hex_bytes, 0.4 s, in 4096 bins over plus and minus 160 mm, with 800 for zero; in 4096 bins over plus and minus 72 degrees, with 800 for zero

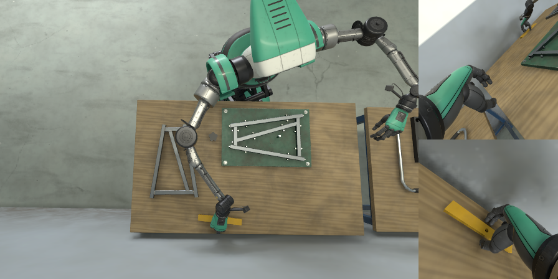R 59 1184 -263, -9 100 -2, -10 -3 -99, 46, tips 14 17 124, 24 77 125, 6 77 125, -10 40 66, -21 39 59. L 773 1031 163, -19 91 -38, 41 42 81, 36, tips 15 -21 124, 23 -72 126, 6 -73 126, -10 -41 66, -21 -40 59. Base. Camera 1200, 0 99 12, 100 0 0

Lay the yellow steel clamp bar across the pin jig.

7F680A7DF800800800BE67F98728007F67C28048007C68058008008008008008008008008008008008009F1800800800800800800800800800800800800800800800800800800
